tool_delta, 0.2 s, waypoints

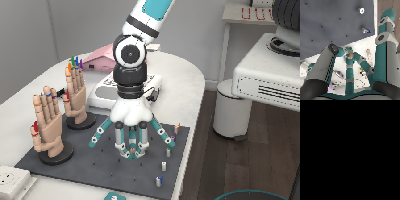R -46 488 595, 0 99 -16, 3 -16 -99, 10, tips 0 -14 145, 99 -32 141, 8 9 146, -8 9 146, -103 -33 137. Camera 598, 0 50 87, 100 1 0

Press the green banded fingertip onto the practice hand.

R476494471502503482501t500526480i501500499m484480482r516480482l506502504
